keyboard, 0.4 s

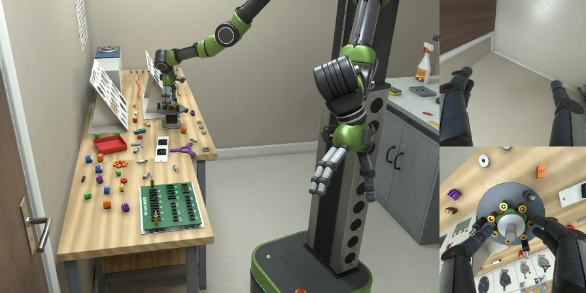R -238 720 2014, 1 100 1, -25 1 -97, 66, tips 0 -42 145, 12 41 147, -12 41 147. L 264 470 764, -15 88 -46, 87 33 35, 126, tips 0 75 145, 12 -74 147, -12 -74 147. Base. Camera 1654, 0 43 90, 100 -1 0

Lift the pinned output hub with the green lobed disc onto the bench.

R> a1 f6 w1 x1
